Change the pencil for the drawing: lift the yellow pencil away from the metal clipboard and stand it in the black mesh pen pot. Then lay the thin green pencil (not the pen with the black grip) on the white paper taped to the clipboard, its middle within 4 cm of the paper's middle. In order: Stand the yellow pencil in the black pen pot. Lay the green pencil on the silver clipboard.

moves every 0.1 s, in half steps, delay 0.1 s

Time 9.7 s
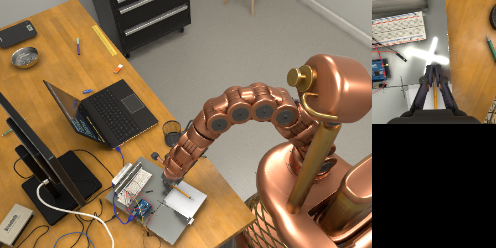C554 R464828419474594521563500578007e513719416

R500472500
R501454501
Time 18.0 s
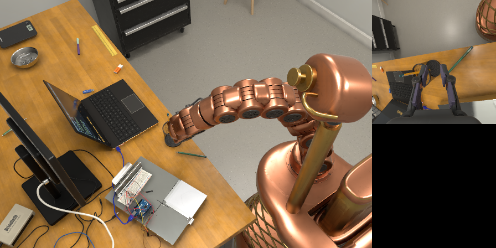C554 R485806462505585552535547419030e519708417

R515518489476520524500
R514520488476520524500
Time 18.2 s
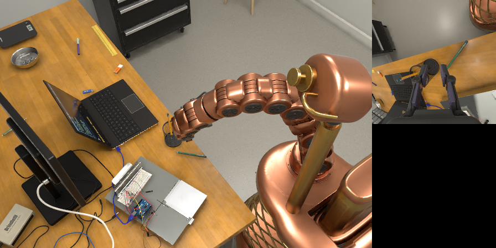C554 R487808461501590544524542413030e522705421

R512520490476520524500
R512520490476520524500
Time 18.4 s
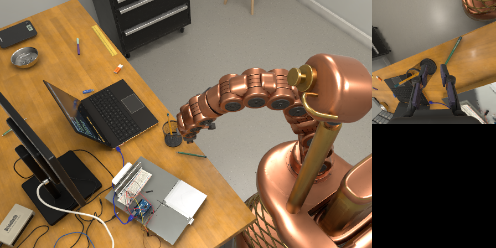C554 R488810459496593536514536408030e525704425

R514518488476520524500
R514518488476520524500
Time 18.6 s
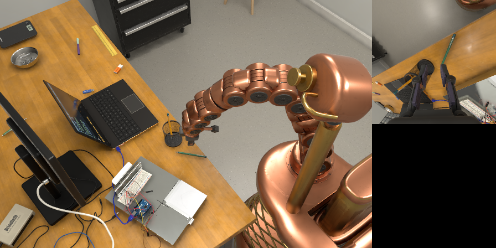C554 R489812458490595528504529404030e528703429

R515522489476520524500
R511520491477518522500
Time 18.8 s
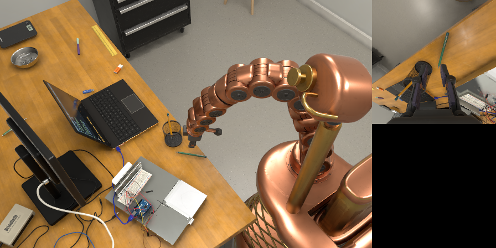C554 R491815457483596521495520402030e531703434

R511518491478516521500
R511514491481514518500
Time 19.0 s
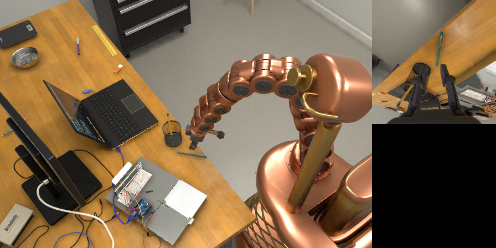C554 R492817456477596515487512402030e534703438

R507508493485512513500
R504506496489508509500
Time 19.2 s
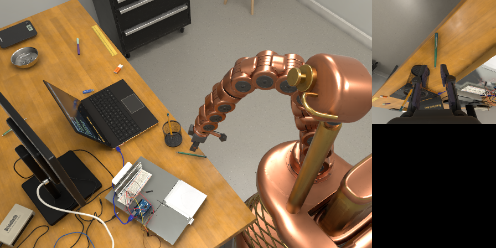C554 R493818455471595510481505402030e536704442

R504504498
R503502500497500503500
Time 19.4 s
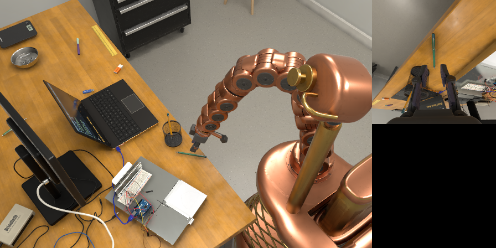C554 R493819454469595508478501402030e538704445

R500500500499500501500
hold
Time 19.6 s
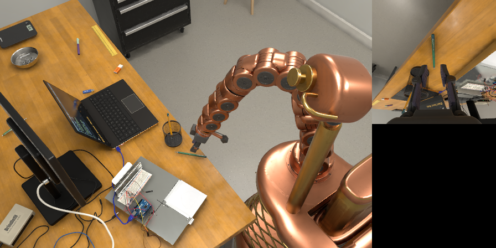C554 R494819454468595507478500402030e538705446

hold
R493528502
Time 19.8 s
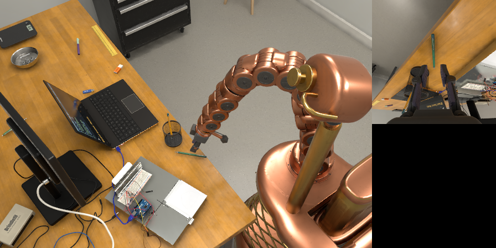C554 R493819454469595507478500402030e538705446

R486554503500502500500
R483564504
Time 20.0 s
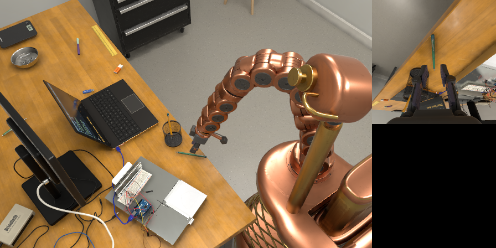C554 R492823455469595507478500402030e537706446

R487560505
R489546503
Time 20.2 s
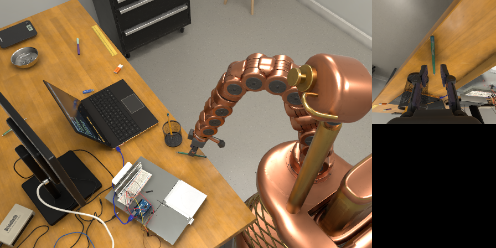C554 R490830455469595507477500403030e531712446

R494528500
R500516500
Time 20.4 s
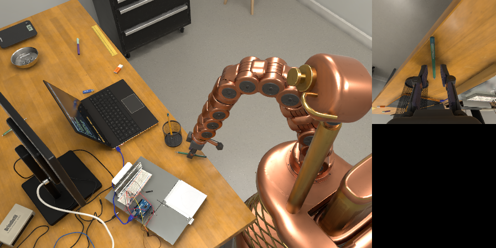C554 R489834455469595507477500403030e527716447

R499508501
hold
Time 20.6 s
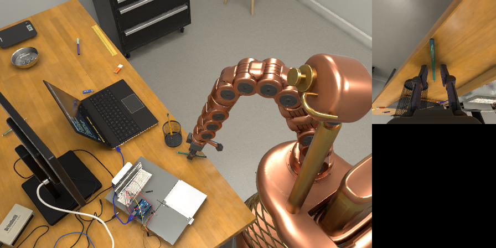C554 R489835455469595507477500403030e526718447

R500500500500502500470
hold
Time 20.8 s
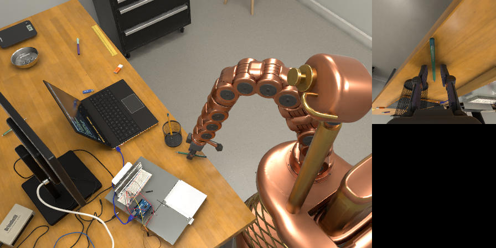C554 R489835455469595507477500403030e526718447

hold
hold
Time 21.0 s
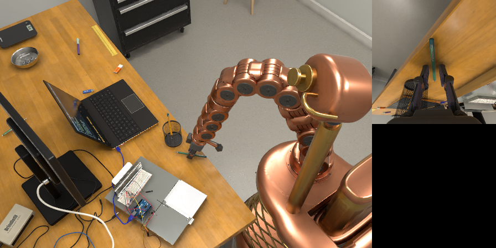C554 R489835455469595507477500403020e526718446

hold
hold
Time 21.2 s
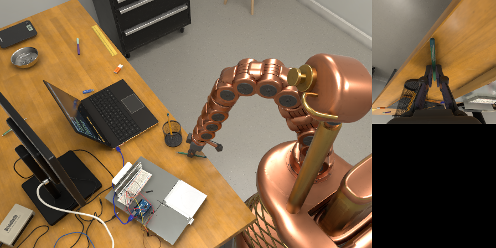C554 R489835455469595507477500403008e526718446

hold
hold
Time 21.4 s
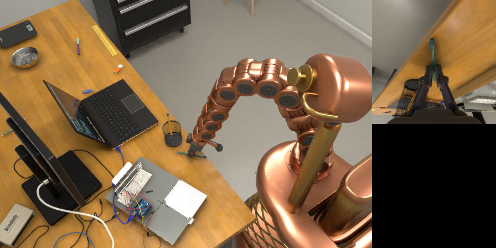C554 R489835455469595507477500403007e526718446

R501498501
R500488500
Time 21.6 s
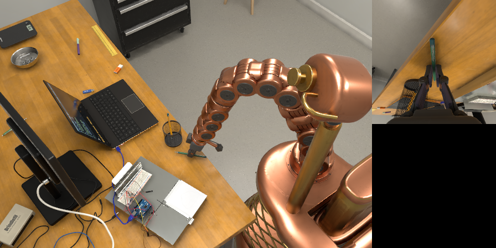C554 R489835455469595507477500403007e526718446

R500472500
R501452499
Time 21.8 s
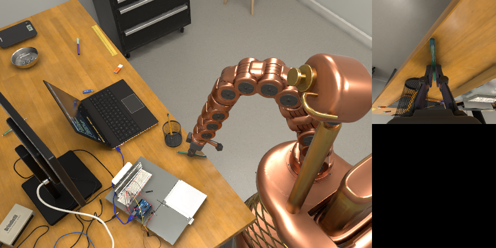C554 R489833455469595507477500403007e526717446

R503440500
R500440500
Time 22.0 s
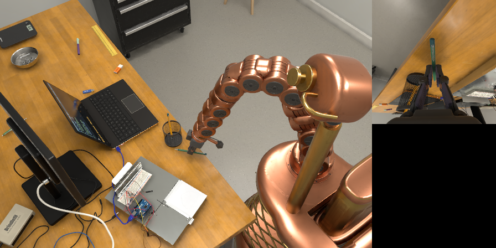C554 R489828455469595508476500403008e529713446

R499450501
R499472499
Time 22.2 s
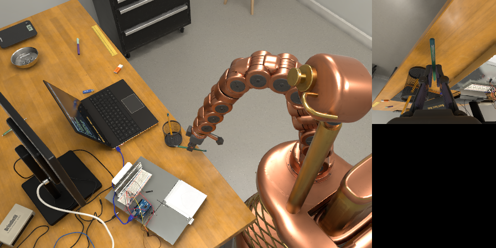C554 R489821455468595507476500403008e533708446

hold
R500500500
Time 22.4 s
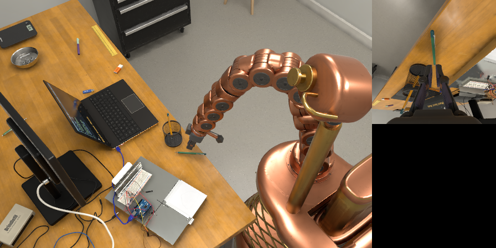C554 R489819455469595507477500403008e535706446

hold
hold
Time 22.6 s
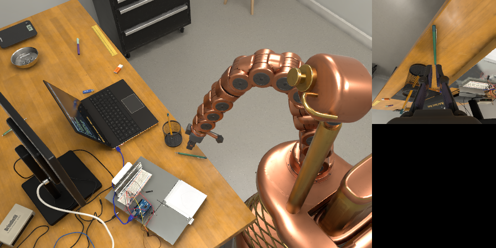C554 R489819455469595507477500403008e535706446

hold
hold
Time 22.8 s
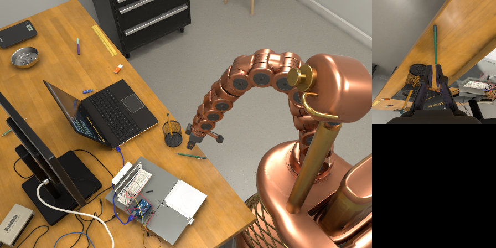C554 R489819455469595507477500403004e535706446

R512524492500500500529
R521550486
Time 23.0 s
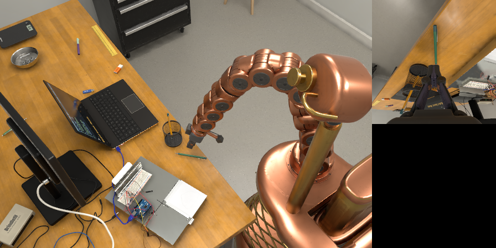C554 R489820455469595507477500403000e535706446

R509562490
R496560499
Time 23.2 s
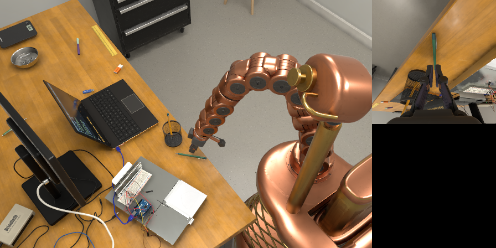C554 R491826454469595508477500403009e533709445

R487544502
R490526502
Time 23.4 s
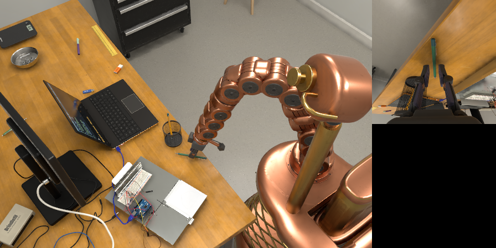C554 R490833454469595507477500403026e529714444

R496514502
R499508501
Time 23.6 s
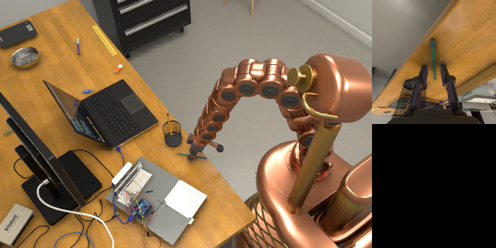C554 R489835454469595507477500403030e526717445

R499502501
R499500501501500501470
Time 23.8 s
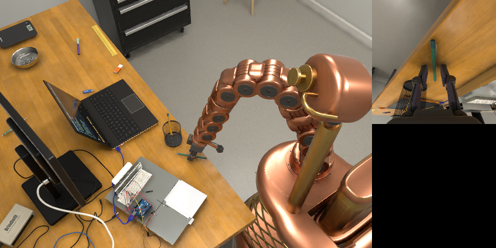C554 R489836454469595507477500403030e526718445

hold
hold
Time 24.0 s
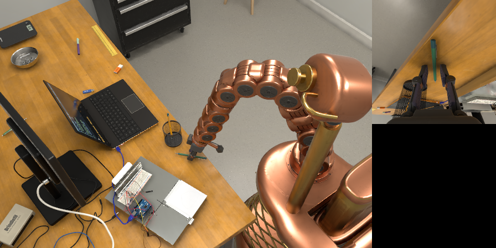C554 R489836454469595508477500403026e526718445

hold
hold
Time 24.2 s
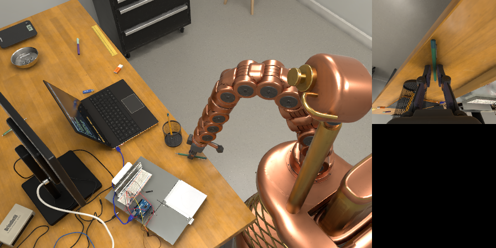C554 R489836454469595508477500403010e526718444

hold
hold
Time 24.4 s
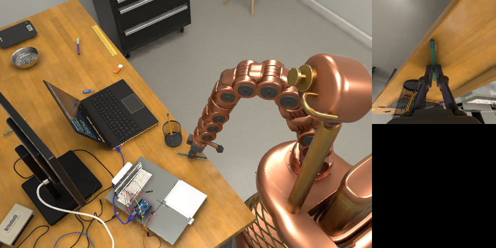C554 R489836454468595508477500403007e526718444

hold
R500498500
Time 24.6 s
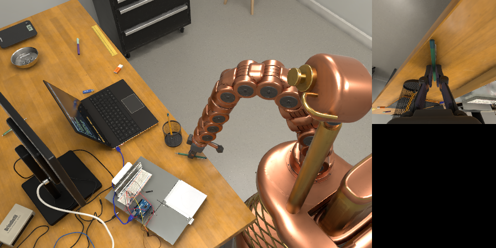C554 R489836454468595508477500403007e526718444

R500486500
R500470500
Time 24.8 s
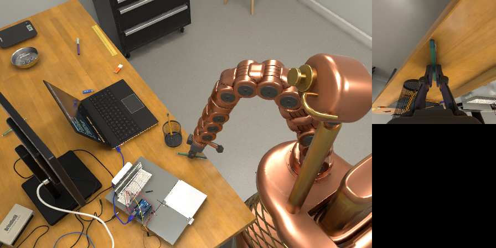C554 R489835454468595508477500403007e526718444

R500452500
R501442499
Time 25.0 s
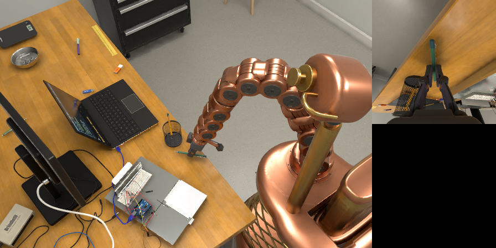C554 R489831454468594508477500403007e528715444

R500440500
R500450500
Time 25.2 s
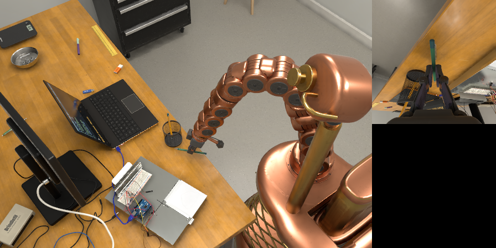C554 R489824454468594508477500403007e531710444

R503474500
R500492500
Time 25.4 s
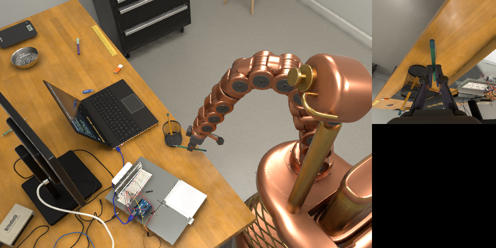C554 R489820454468594508477500403007e535706444

hold
hold
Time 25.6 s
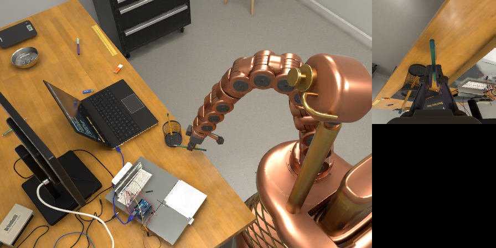C554 R489819454468595508477500403007e535705444

R496498472
R490498440
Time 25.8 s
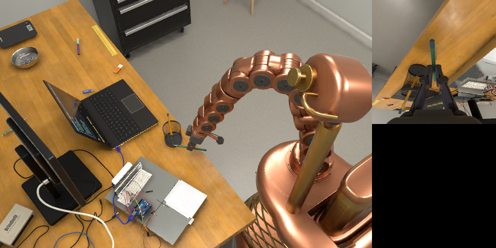C554 R489819453468595508477500403007e535706444

R486498411
R483498400499498499500
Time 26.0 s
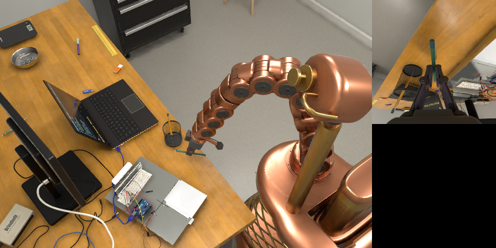C554 R488819445468595508476501403007e534705438

R483498395
R484500393
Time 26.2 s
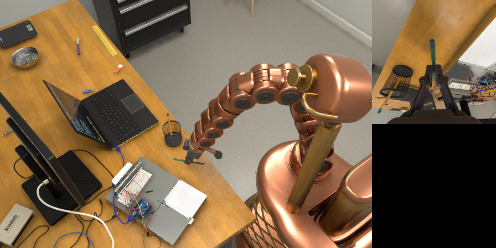C554 R486819434469595508477501403007e533705427

R483498392
R481498393
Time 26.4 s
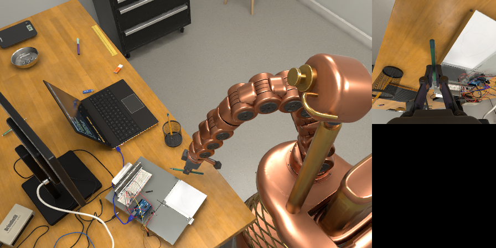C554 R485819423469595508477501403007e532706417

R480504400
R485516413
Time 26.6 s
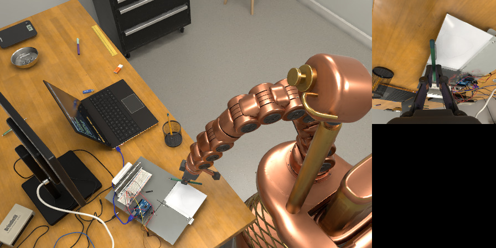C554 R482819411469595508477501403007e532706407

R492532447
R496540478
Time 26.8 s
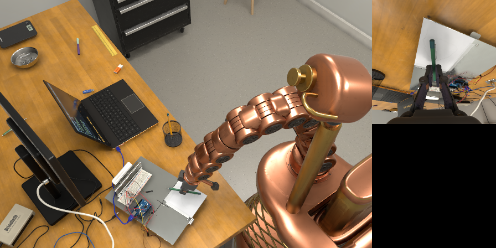C554 R481821403469595508477501403007e531708398

R498534496
R500520500
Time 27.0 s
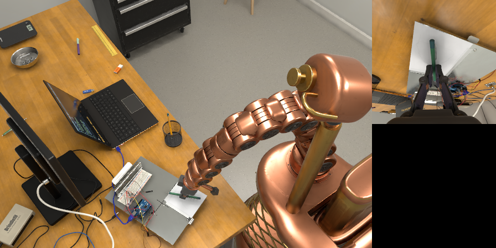C554 R481825401469595508477501403007e529712395

R501508501
hold
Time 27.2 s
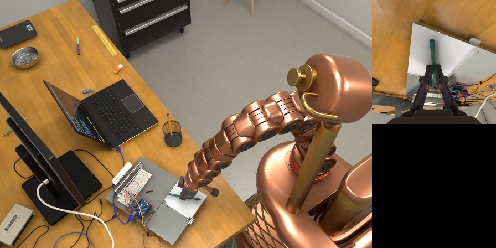C554 R481827401469595508477500403007e528714395

hold
R500500500500500500523
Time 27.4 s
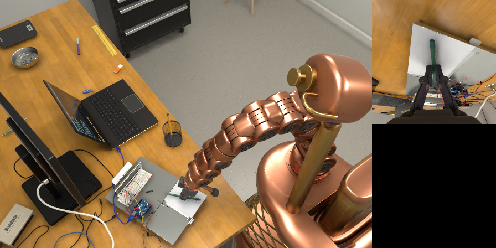C554 R481827401469595507477500403007e528714395

hold
hold
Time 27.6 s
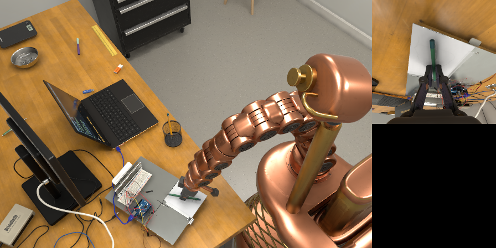C554 R481827401469595507477500403010e528714395

hold
hold
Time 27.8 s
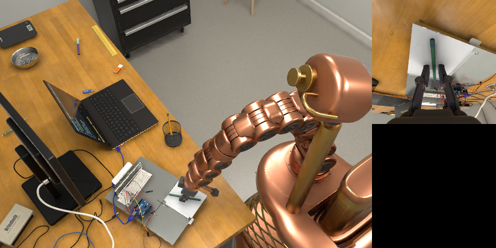C554 R481827401469595507477500403025e528714395

hold
R501498501
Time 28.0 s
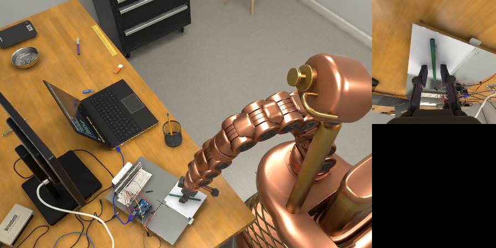C554 R481827401469595507477500403030e528714395

R504484501
R508466500500500500530
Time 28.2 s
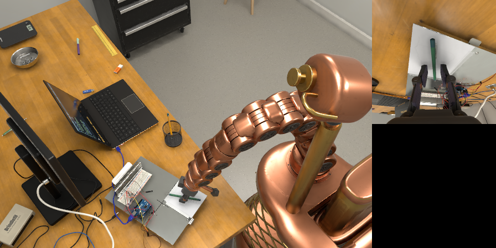C554 R481827401469595507477500403030e528714395

R514448497
R515434495
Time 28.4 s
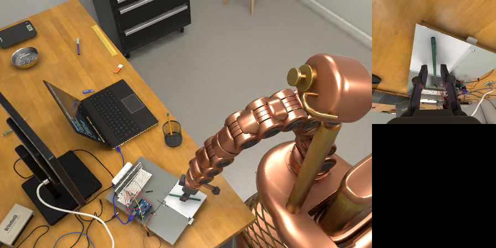C554 R482822401469595507477500403031e531711396

R518420495e550442513
R522416496
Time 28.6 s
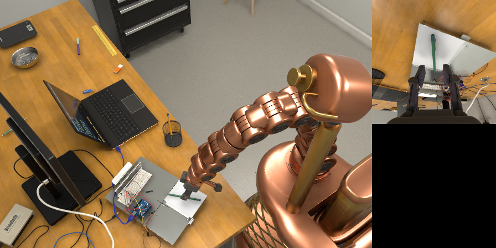C554 R484815401468595507477500403045e535706396

R521418495
R520428496
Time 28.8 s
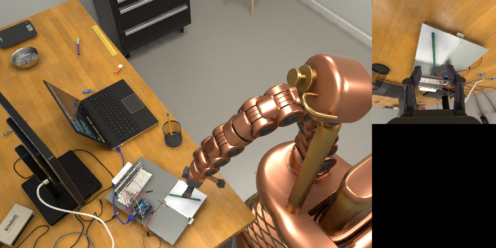C554 R487805400468595507477500403060e541699398

R514442497
R510456498
